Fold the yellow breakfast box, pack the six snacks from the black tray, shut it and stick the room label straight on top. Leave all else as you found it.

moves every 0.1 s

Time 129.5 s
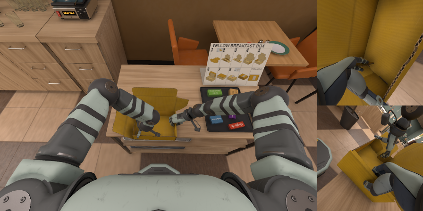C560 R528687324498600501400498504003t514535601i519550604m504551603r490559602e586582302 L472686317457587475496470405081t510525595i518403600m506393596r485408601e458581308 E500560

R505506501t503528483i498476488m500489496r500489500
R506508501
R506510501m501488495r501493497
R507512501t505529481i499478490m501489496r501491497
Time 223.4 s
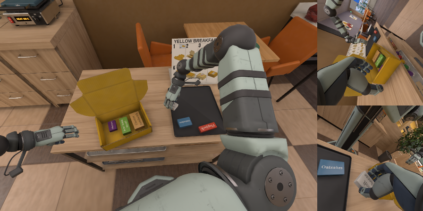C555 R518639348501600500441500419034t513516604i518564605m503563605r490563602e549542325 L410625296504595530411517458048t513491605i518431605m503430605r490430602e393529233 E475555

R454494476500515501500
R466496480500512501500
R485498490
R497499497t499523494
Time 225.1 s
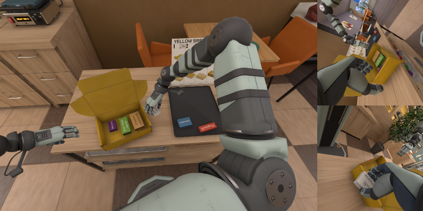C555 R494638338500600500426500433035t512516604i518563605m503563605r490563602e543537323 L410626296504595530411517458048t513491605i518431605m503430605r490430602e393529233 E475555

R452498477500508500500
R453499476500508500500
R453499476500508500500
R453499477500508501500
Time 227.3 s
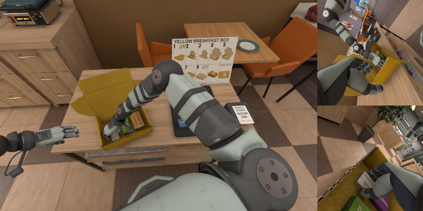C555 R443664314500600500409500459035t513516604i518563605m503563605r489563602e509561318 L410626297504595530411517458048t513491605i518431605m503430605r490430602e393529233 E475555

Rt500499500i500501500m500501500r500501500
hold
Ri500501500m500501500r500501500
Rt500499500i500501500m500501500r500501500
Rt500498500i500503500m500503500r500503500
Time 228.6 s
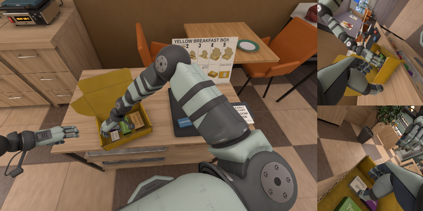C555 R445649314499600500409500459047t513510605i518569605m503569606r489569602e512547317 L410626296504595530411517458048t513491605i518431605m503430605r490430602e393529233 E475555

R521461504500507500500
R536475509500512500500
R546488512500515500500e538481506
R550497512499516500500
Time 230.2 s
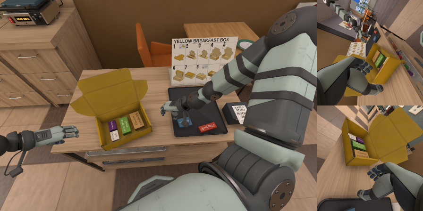C555 R516640331499600500414499551046t513510605i518569605m503569606r489569602e572530315 L410625297504595530411517458048t513491605i518431605m503430605r490430602e393529233 E475555

R520507503500519499500e510506500
R518507502501519500500e509507501
R519507502501518500500e505506502
R519506502500518500500e502504502
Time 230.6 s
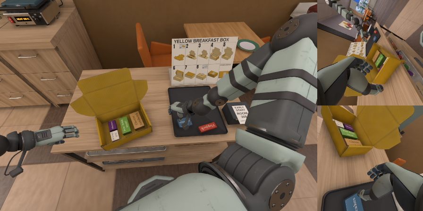C555 R524643333500600500432499573046t513510605i518569605m503569606r489569602e576533315 L410626297504595530411517458048t513491605i518431605m503430605r490430602e393529233 E475555

R519507501500518500500e501504502
R518508500500518500500e498505504
R518507501500518499500e497504504
R518506501500518499500e494503505
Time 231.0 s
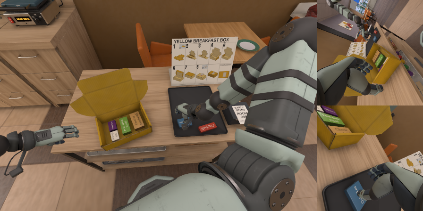C555 R532646334500600500455500589046t513510605i518569605m503569606r489569602e576535316 L410626297504595530411517458048t513491605i518431605m503430605r490430602e393529233 E475555

R518507501500518500500e490503506
R516507501500517500500
R511504500500511500500
hold
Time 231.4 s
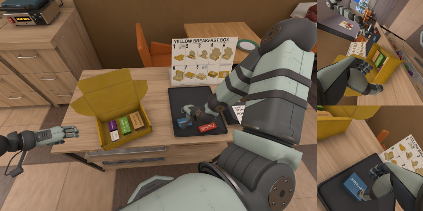C555 R538649334500600500477500597046t513510605i518569605m503569606r489569602e572536318 L410626297504595530411517458048t513491605i518431605m503430605r490430602e393529233 E475555

R501500499
hold
Rt500498500i500502500m500501500r500502500
R499504500t500495500i500505500m500505500r500505500
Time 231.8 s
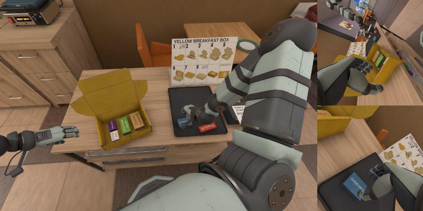C555 R538649334500600500477500597048t513509605i518570605m503570606r489570602e572536318 L410626297504595530411517458048t513491605i518431605m503430605r490430602e393529233 E475555

R498508501t500491500i500508500m500508500r500508500
R498509501t500492500i500508500m500508500r500508500
R500509500i500505500
R501510500
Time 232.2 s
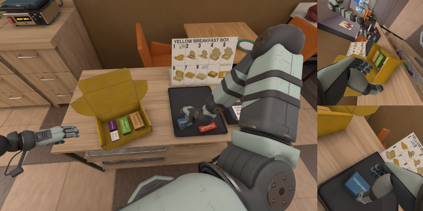C555 R538654335500600500477500597065t512501605i518578606m503578606r489579602e571540320 L410626297504595530411517458048t513491605i518431605m503430605r490430602e393529233 E475555

R500510500
R500509499
R501510499
R501517500
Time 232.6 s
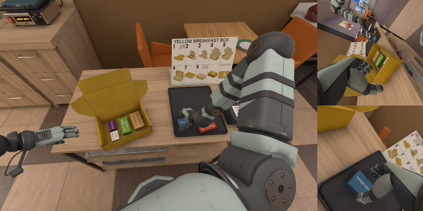C555 R538659335500600500477500597066t512500605i518579606m503579606r489579602e571545322 L410626297504595530411517458048t513491605i518431605m503430605r490430602e393529233 E475555

R501522500
R501515499
hold
hold
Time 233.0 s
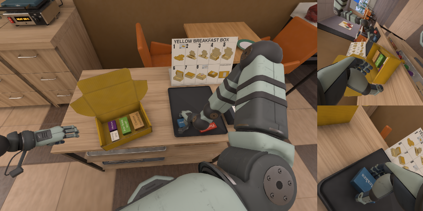C555 R538664335500600500477500597066t512500605i518579606m503579606r489579602e571551324 L410626297504595530411517458048t513491605i518431605m503430605r490430602e393529233 E475555

R500499499
Rt500501500i500499500m500499500r500499500
Rt500505500i500496500m500495500r500495500
Rt500508500i500492500m500492500r500492500
Rt500511500i500490500m500490500r500490500
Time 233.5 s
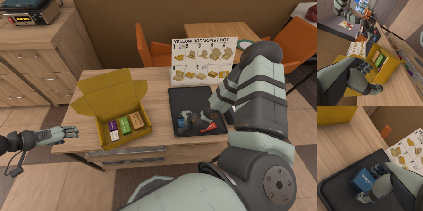C555 R537664335500600500477500597057t513504605i518574606m503574606r489574602e571551324 L410626297504595530411517458048t513491605i518431605m503430605r490430602e393529233 E475555

Rt500501500i500500499m500499500r500495500
Rt500508500i500497500m500498499r500496500
Rt501517498i500492500m500496499
Rt501524496i500488499m500493498r501497500
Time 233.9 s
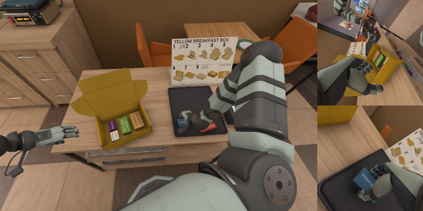C555 R537664335500600500477500597048t513510605i518570605m503570605r489570602e571551324 L410626297504595530411517458048t513491605i518431605m503430605r490430602e393529233 E475555

R501497499t501521496r501496499
R501485498t501523495i499486498m501491498
R500470498m501491499
R497459498500496500500r500496500
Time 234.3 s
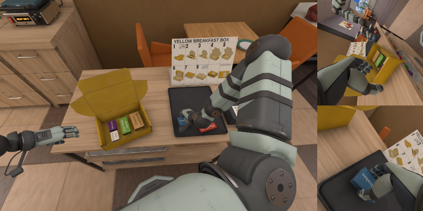C555 R537658335499600500477500597046t514510604i517570605m503569605r490569602e571544322 L410626296504595530411517458048t513491605i518431605m503430605r490430602e393529233 E475555

R493456499500491499500m500492499
R489467500500486499500
R487481500500483500500
R487490500500481501500e516498491
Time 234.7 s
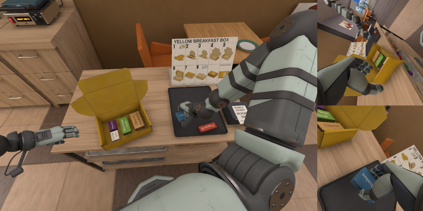C555 R533644335500600500459500591046t514510604i517570605m503569605r489569602e574531314 L410626297504595530411517458048t513491605i518431605m503430605r490430602e393529233 E475555

R487493500500480500500e512501494
R486495499500481500500t499523496i500487499e505501498
R485496499500481500500
R484496498500481500500
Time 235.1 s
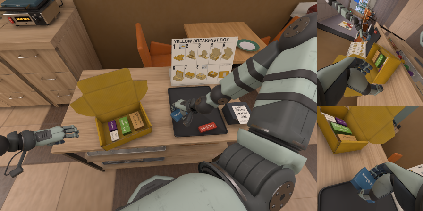C555 R526641335500600500434500575047t513510604i517569605m503569605r489569602e577531313 L410626297504595530411517458048t513491605i518431605m503430605r490430602e393529233 E475555

R484496499500481501500
R485496499500481501500
R486497499500481500500
R485497499500482500500
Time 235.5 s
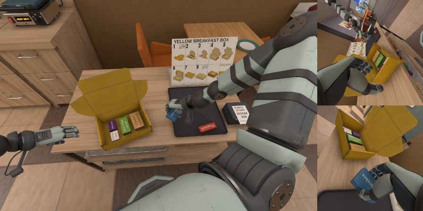C555 R520640335500600500415500552047t513510605i517569605m503569605r489569602e575531313 L410626297504595530411517458048t513491605i518431605m503430605r490430602e393529233 E475555

R485497499500482500500
R485497500500481500500
R485497500500481501500
R485496499500481501500
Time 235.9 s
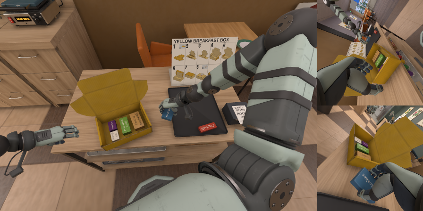C555 R513639335500600500404500526047t513510605i517569605m503569605r489569602e570531316 L410626297504595530411517458048t513491605i518431605m503430605r490430602e393529233 E475555

R486496499500482500500
R491497499500489500500
hold
R501499499
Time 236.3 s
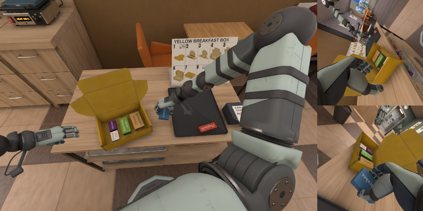C555 R509638335500600499400500509047t513510605i517569605m503569605r489569602e567531317 L410626297504595530411517458048t513491605i518431605m503430605r490430602e393529233 E475555

hold
hold
hold
R480501502501492500500
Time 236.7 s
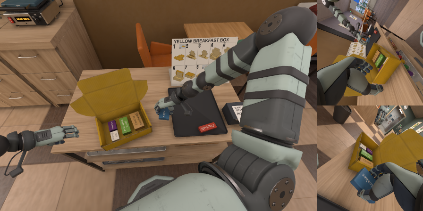C555 R509638335500600500400500510047t513510605i517569605m503569605r489569602e566531317 L410626297504595530411517458048t513491605i518431605m503430605r490430602e393529233 E475555

R460502503501484500500
R452501502500482500500
R452499502500482500500
R453498500500481500500
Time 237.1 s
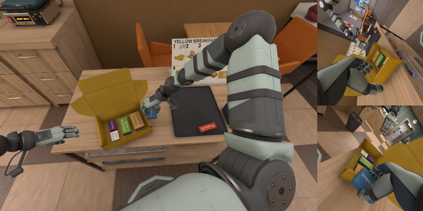C555 R490639337500600500401500484047t513510605i517569605m503569605r489569602e550534321 L410626297504595530411517458048t513491605i518431605m503430605r490430602e393529233 E475555

R456501498500482500500
R461509499500484500500
R468519500500487501500
R481530500500493501500
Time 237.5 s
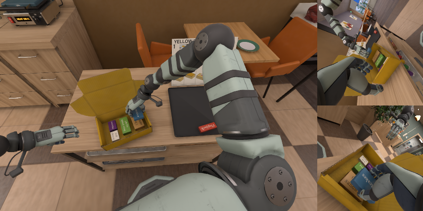C555 R473643337500600500408500460047t513510605i517569605m503569605r489569602e534542324 L410626297504595530411517458048t513491605i518431605m503430605r490430602e393529233 E475555

R495537500
R501531500
R502521499
R502510499
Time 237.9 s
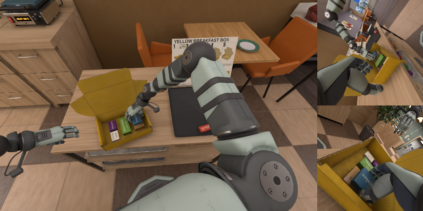C555 R471656337500600500409500459047t513510605i517569605m503569605r489569602e530553326 L410626296504595530411517458048t513491605i518431605m503430605r490430602e393529233 E475555

hold
hold
hold
R501500500500499500500t500518497i500491499m500495499r500497500
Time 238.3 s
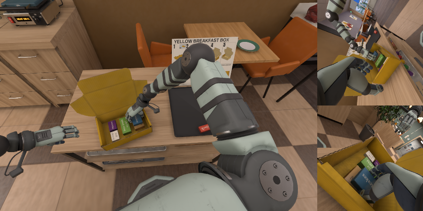C555 R471657337500600500409500459047t513510605i517569605m503569605r489569602e530554326 L410626297504595530411517458048t513491605i518431605m503430605r490430602e393529233 E475555

Rt500506500i500497500m500498500r500499500
Rt500499500i500501500m500501500r500501500
hold
Ri500501500m500501500r500501500
Rt499500500i500501500m500501500r500502500
Rt500497500i500503500m500503500r500503500
Rt500494500i500505500m500505500r500505500
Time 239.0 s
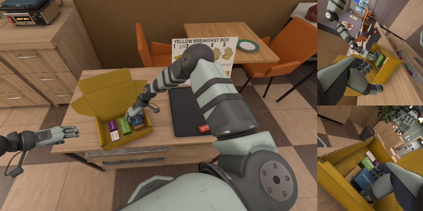C555 R471657337500600500409500458052t513507605i517572605m503572605r489571602e529554326 L410626296504595530411517458048t513491605i518431605m503430605r490430602e393529233 E475555

Rt500495500i500504500
Rt500498500i500501500m500501500
R501496499t500501500
R502477499
